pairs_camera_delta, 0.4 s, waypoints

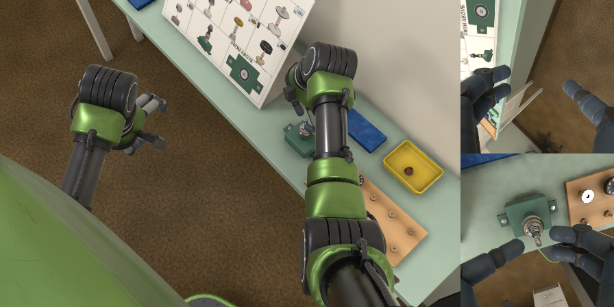R 166 -71 1015, 15 56 81, 51 66 -55, 25, tips 0 -22 129, 12 20 131, -12 21 130. L -166 -63 960, 25 -12 96, -45 87 22, 60, tips 0 39 146, 12 -38 146, -12 -38 146. Base. Camera 1867, -6 -44 -89

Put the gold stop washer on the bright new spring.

R: position x=+8 y=+0 z=-45 rotation rx=-0.2 ry=+0.1 rz=+0.1 grip=+2 thumb thumb_x=+0 thumb_y=-1 thumb_z=+0 index index_x=+0 index_y=+1 index_z=+0 middle middle_x=+0 middle_y=+1 middle_z=+0 | L: position x=+0 y=+0 z=+0 grip=+1 thumb thumb_x=+0 thumb_y=+0 thumb_z=+0 index index_x=+0 index_y=-1 index_z=+0 middle middle_x=+0 middle_y=-1 middle_z=+0 | base forward=+0 left=+0 turn_left=+0.0
